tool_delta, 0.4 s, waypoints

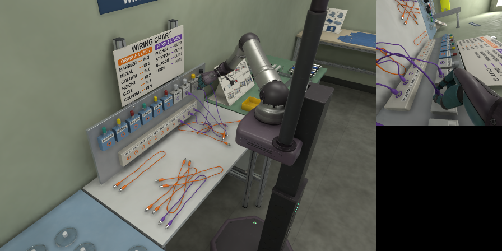R 67 817 1563, -62 74 28, -60 -21 -77, 2, tips 14 34 125, 16 57 126, 7 45 63, -10 42 56, -22 42 51. Base. Camera 1055, 0 58 82, 100 0 0

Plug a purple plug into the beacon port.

R491502506500500500498t504529488i505472486m500500500r500501500l501499501 B500500500
